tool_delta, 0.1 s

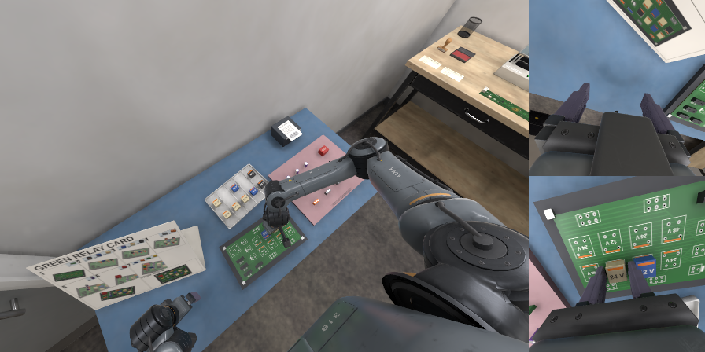R 44 841 161, 1 100 0, -82 0 -57, 40. L -268 777 -124, 0 100 0, 68 0 74, 94. Base. Camera 1737, 0 90 43, 100 0 0

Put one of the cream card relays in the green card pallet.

R500500500500500500505 L500500500 B500500500
